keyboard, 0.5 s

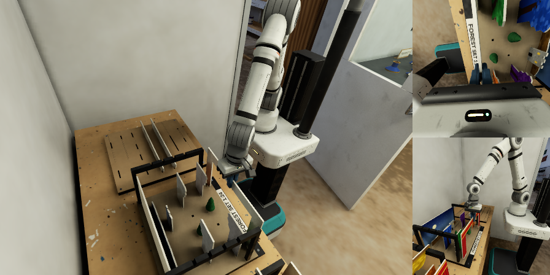R 125 631 520, 0 100 0, -89 0 -45, 4. Base. Camera 816, 4 63 77, 100 -6 0

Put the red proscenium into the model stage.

> f8 x4
